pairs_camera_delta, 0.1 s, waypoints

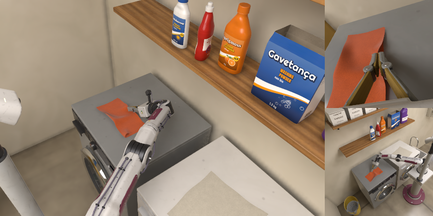R -179 3 1555, -71 -1 71, 66 -38 65, 1. Camera 1117, 4 -72 -69

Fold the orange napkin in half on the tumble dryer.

position x=+0 y=+0 z=-1 grip=+20
